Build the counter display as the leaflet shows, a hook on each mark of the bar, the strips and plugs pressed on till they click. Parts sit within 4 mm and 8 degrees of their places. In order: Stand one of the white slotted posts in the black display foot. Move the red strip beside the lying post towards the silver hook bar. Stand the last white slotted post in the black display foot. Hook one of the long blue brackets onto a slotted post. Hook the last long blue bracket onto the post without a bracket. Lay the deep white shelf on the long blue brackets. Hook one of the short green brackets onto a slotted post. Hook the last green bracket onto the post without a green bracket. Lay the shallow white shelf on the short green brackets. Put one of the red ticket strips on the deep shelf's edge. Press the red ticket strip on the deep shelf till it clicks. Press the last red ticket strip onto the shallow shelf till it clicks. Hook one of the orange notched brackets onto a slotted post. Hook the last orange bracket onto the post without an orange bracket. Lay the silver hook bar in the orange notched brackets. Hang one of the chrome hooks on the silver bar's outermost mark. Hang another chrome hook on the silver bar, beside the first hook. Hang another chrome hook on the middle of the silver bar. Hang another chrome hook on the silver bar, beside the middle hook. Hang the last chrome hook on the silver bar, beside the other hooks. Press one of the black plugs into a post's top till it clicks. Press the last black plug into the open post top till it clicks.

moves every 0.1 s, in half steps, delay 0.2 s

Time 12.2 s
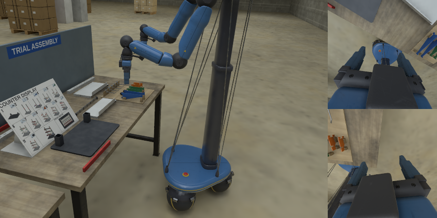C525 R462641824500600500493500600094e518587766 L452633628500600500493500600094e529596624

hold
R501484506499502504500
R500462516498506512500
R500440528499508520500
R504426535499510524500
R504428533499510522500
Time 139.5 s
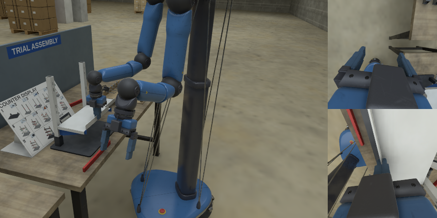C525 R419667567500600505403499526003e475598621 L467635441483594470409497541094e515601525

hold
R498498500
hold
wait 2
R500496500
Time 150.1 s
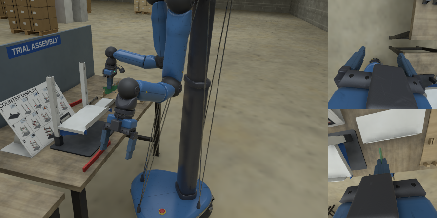C525 R420652642491600500522502598002e505600637 L466635441483594470409497541094e515601525

R493482396502500500500
R491482396502500500500
R489484394502500502500
R488484392501500504500
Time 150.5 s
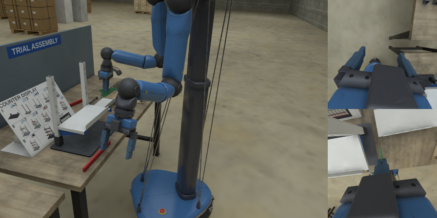C525 R419649623491599503522499597002e501601640 L466635441483594470409497541094e515601525

R486482391501500504500
R484484391503502506500
R478486390503502508500
R473488396501500508500
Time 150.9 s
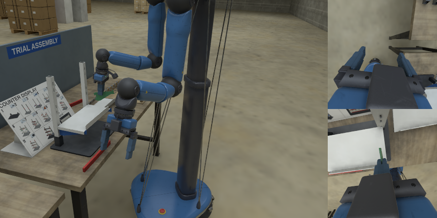C525 R416645599488599506523497597002e490601637 L466635441483594470409497541094e515601525

R470486399501500510500
R464486401500502512500
R458488400500502512500
R452490403498502512500
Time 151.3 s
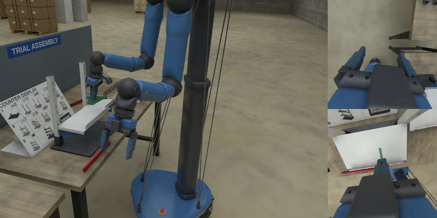C525 R411643577481598509524496597002e479600625 L466635441483594470409497541094e515601525

R447490411498502514500
R455492428498500512500
R466494449497500508500
R481496475
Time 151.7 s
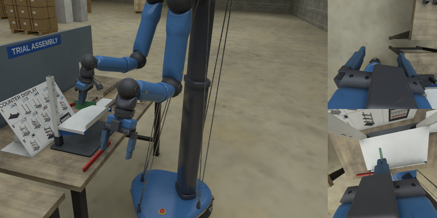C525 R400641556472596509526498596002e468594610 L466635441483594470409497541094e515601525

hold
hold
hold
R486502486500496502500
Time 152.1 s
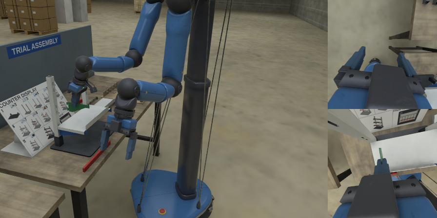C525 R396640548469595508526500596002e465591605 L466635441483594470409497541094e515601525

R472504470500494502500
R464504465502492500500
R464504467500492500500
R468502480500494500500
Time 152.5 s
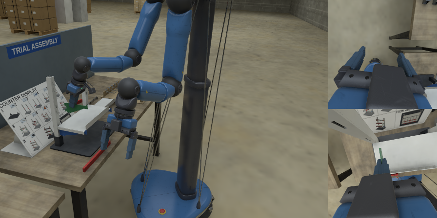C525 R393640546468594507524501597002e462589602 L467635441483594470409497541094e515601525

R474498495
R481496504
R487496504
R492498503
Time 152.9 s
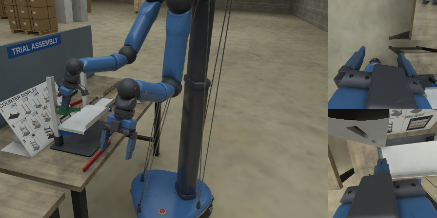C525 R385641541468594507520499598002e457585597 L466635441483594470409497541094e515601525

R492498503
R493498505
hold
R493498507
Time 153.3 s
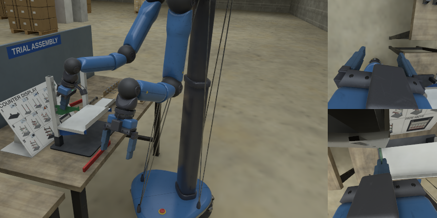C525 R385641541469595507520500598002e456584597 L467635441483594470409497541094e515601525

R495498509
hold
hold
R493498505
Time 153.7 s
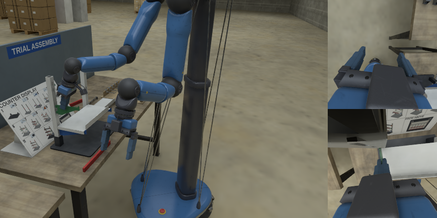C525 R385641542469595506519500598002e456585598 L467635440483594470409497541094e515601525

R493498507
hold
R495498509
hold
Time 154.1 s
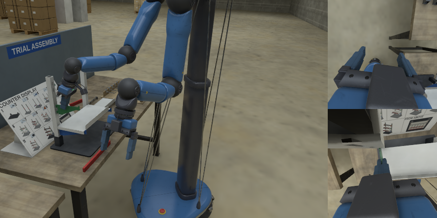C525 R385641542469595506519500598002e456585598 L467635440483594470409497541094e515601525

R495498509500502502500
R493498507500506502500
R491498505502510502500
R490498503502512502500
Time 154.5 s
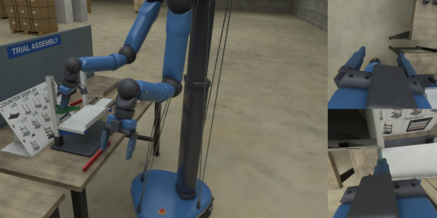C525 R385641543469595505519501598002e457585599 L467635440483594470409497541094e515601525

R488498502502510502500
hold
R498498504500504502500
hold
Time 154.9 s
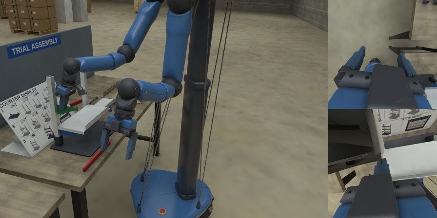C525 R383641542469595508526500597002e455584597 L466635441483594470409497541094e515601525

hold
R498498504
R494500503
R494502503
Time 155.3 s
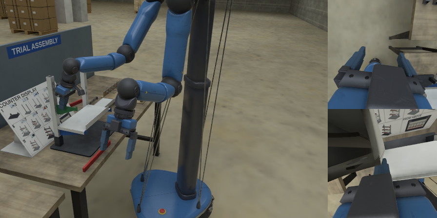C525 R383641542468594508526501596002e455584597 L466635441483594470409497541094e515601525

R494504503
R494506501
R496508501
R496512503
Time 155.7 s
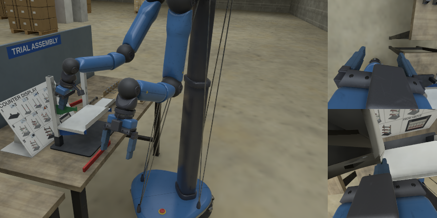C525 R382642542468595508527500596002e454583596 L467635441483594470409497541094e515601525

R498514504
R498516504
R499516504
hold
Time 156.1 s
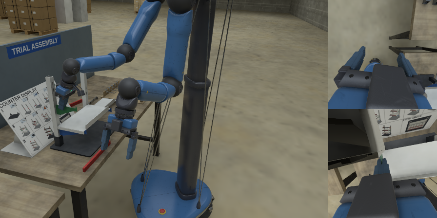C525 R382642542467594508527501596002e454583596 L467635441483594470409497541094e515601525

hold
hold
R498502504
R497492506
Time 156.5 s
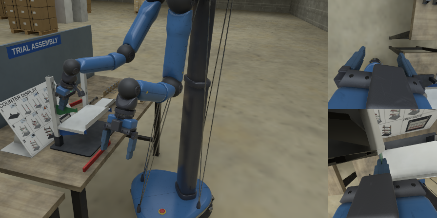C525 R383642542467594508527501596002e455583596 L467635441483594470409497541094e515601525

R498490504
hold
hold
hold
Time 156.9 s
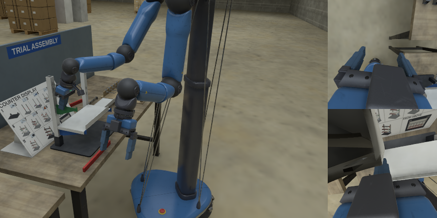C525 R383642542469595508526500596002e455583597 L466635440483594470409497541094e515601525

R506492499
R515494496
R521494495
R521494495
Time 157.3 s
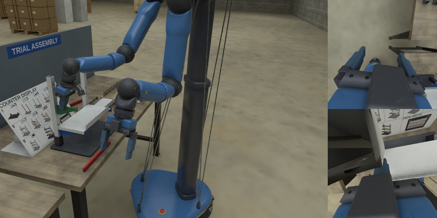C525 R383642542469595508527500596002e455583597 L466635441483594470409497541094e515601525

R514494498
hold
hold
hold
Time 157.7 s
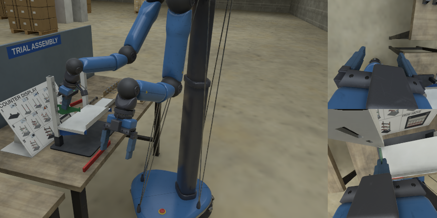C525 R387641541468594508527500596002e457585597 L467635441483594470409497541094e515601525

hold
R500498500
R500498500500502498500
R500498502500506498500
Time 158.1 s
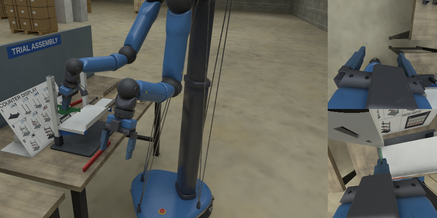C525 R386641541468594508527500596002e457585597 L466635441483594470409497541094e515601525

R498500504500508498500
R496500501498508498500
R494500501
R492500503500502500500
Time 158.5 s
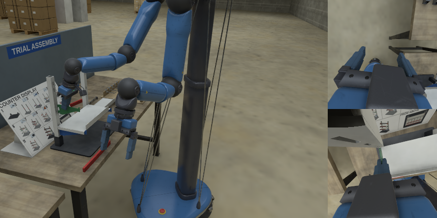C525 R386641542470595510531500595002e456584596 L467635441483594470409497541094e515601525

R492500503
R494498501
R494498501
hold
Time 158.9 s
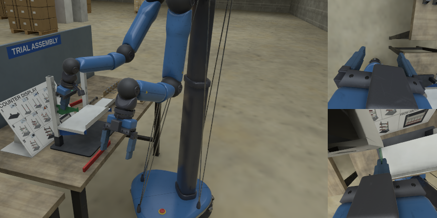C525 R385641542471595510532500595002e455583596 L467635441483594470409497541094e515601525

R492498499
hold
R494498497
hold
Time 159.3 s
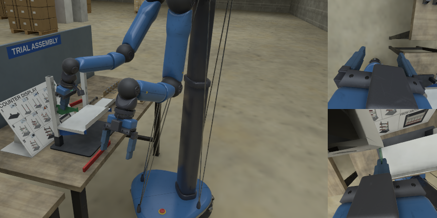C525 R385641541472595510533500595002e454582595 L467635441483594470409497541094e515601525

R492498497
hold
R492498497
R492498497
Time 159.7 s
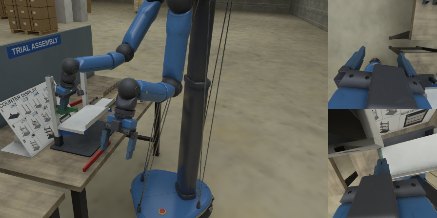C525 R384641541472595510533500595002e454582595 L467635441483594470409497541094e515601525

R492498497
hold
R494498497
R499496494
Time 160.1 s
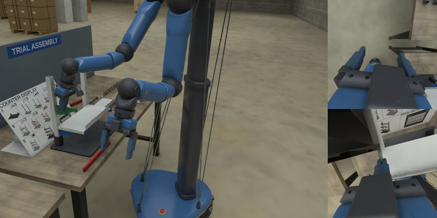C525 R384642541471595510533500594002e453581594 L466635441483594470409497541094e515601525

R499496494500496500500
R498498498500492500500
R496498501498490500500
R496498503498490502500
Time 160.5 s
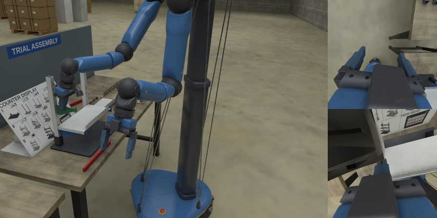C525 R383642541471595511532499595002e453581594 L466635441483594470409497541094e515601525

R496498503500492502500
hold
hold
hold
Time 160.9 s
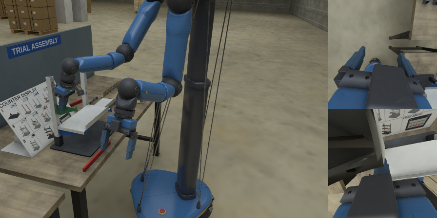C525 R383642542470595508526500596002e454582596 L466635441483594470409497541094e515601525

R498498502
R496500503
R496502503
R496504501
R496506501
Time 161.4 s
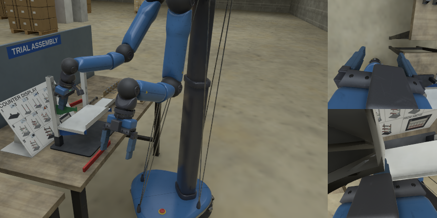C525 R382642542470595508526500597002e454582596 L467635441483594470409497541094e515601525

R496508501
R496512501
R498514502
R500516502
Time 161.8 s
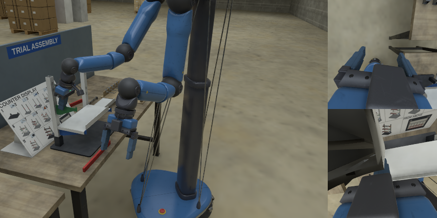C525 R382642542470595508526500597002e453582595 L467635441483594470409497541094e515601525

R500516502
R500514502
hold
hold
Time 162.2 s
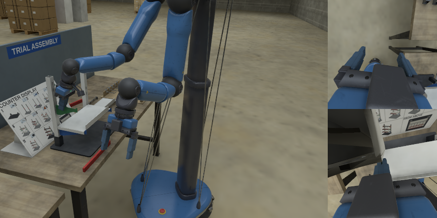C525 R383642542469595508526500597002e454582596 L467635441483594470409497541094e515601525

R498502502
R496494503
R494492503
hold
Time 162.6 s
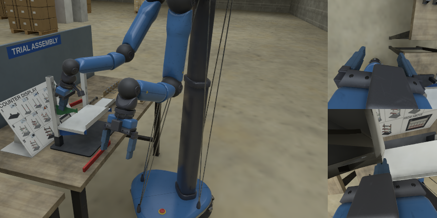C525 R383642542470595508526500597002e454582596 L467635441483594470409497541094e515601525

R498494500
hold
hold
R504494499
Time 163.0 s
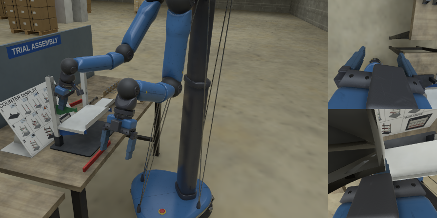C525 R382642542471595508526500597002e453582596 L466635441483594470409497541094e515601525

R514494498
R521494497
R526492499
R538488517
